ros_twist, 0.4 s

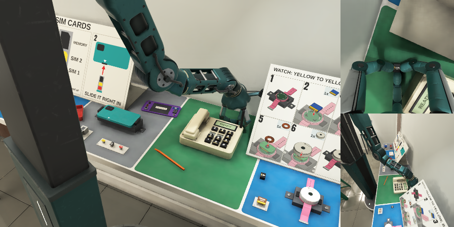R 532 -83 4, 14 -15 -98, -96 -24 -11, 14, tips 0 -17 137, 14 8 137, -11 6 136. Base. Camera -268 -554 734, 55 57 -61, 72 -69 0

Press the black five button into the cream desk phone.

twist: {linear: {x: 0.001, y: 0.003, z: 0.023}, angular: {x: 0.00, y: 0.00, z: 0.00}}
gripper: {position: 0.000}
thumb: {thumb_x: 0.000, thumb_y: 0.000, thumb_z: 0.000}
index: {index_x: 0.000, index_y: 0.000, index_z: -0.002}
middle: {middle_x: -0.002, middle_y: -0.001, middle_z: 0.001}
cmd_vel: {linear: {x: 0.000, y: 0.000}, angular: {z: 0.000}}
